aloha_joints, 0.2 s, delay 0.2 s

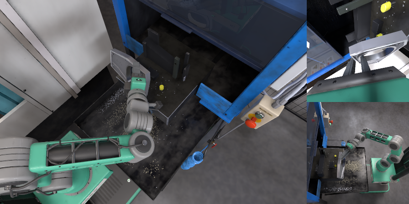R joints 38 -11 29 102 -78 11 -105, 546 35 447, 66 71 -26, -36 -1 -93, 19. Torso joints 393. Camera 283 -311 1059, 29 29 -91, 66 -75 -3
[0.665, -0.198, 0.501, 1.772, -1.368, 0.190, -1.829, 0.18, 0.393]

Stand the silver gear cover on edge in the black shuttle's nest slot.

[0.536, 0.089, 0.452, 1.451, -1.358, -0.015, -1.832, 0.00, 0.393]
